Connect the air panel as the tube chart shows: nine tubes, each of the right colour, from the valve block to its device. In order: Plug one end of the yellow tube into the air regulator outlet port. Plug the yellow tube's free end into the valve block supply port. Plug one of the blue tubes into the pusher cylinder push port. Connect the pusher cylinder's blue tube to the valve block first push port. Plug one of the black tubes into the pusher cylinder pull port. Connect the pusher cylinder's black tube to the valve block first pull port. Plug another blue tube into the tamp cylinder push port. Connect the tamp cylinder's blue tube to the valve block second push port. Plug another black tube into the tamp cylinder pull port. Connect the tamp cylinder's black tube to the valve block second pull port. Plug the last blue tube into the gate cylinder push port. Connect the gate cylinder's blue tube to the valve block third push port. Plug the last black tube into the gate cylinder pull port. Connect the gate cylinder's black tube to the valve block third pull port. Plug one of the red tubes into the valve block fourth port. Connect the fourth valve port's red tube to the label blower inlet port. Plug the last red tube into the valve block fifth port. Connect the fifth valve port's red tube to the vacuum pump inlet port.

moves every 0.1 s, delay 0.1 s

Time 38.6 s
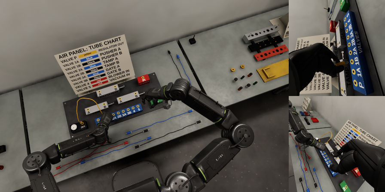C570 R501714317475590465418500557014t512521604i513558605m506537562r492534556l482533550e590692277 L435780318456580540436503423004t516473604i513450605m506462553r491464547l481465543e378718247

L462504495515516520500e480496480
L465512496513514516500t500494499i500507498m500501501l501501501e484502480
L476519497508509511500
L486521498504505505500
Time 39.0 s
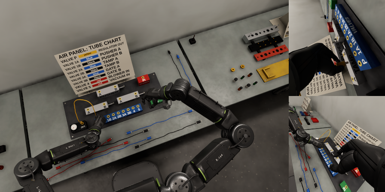C570 R501714317475590465418500557014t512521604i513558605m506537562r492534556l482533550e590692277 L424782318450564558425501434004t516473604i513450605m506463554r491464548l482465544e373717242

L495516498
hold
hold
hold
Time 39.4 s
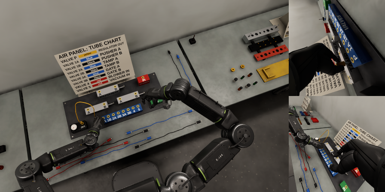C570 R501714317475590465418500557014t512521604i513558605m506537562r492534556l482533550e590692277 L422787318450561561423500436004t516473605i513450605m506463554r491464548l482466544e373720239

hold
hold
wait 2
L501502499497500500500
L502504499495500499500
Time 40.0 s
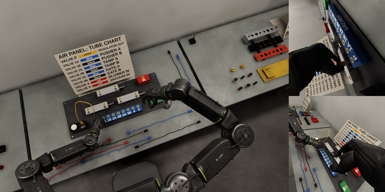C570 R501714317475590465418500557014t512521604i513558605m506537562r492534556l482533550e590692277 L422787317450562560423500436004t516473605i513450605m506463554r491464548l482466544e373720240

L502506499495500499500i501506498m500500501r500501501
L501506499
L500505499
L500504498
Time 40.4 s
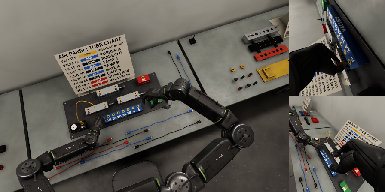C570 R501714317475590465418500557014t512521604i513558605m506537562r492534556l482533550e590692277 L423789317450565557423497436003t516473605i513450605m506463555r492465549l482466544e374720241

L500504498
L499504498t500494498
L499503499
hold
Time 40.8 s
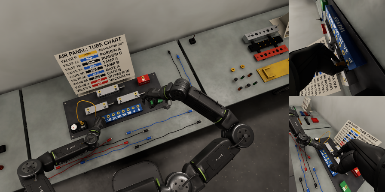C570 R501714317475590465418500557014t512521604i513558605m506537562r492534556l482533550e590692277 L423791317450565558423497436003t516472604i513450605m506463555r492465549l482466544e374721241

hold
Lt501493498i501508498
Lt501492497i501509497m500499499r500499499
Lt502491497i502510497l500499499
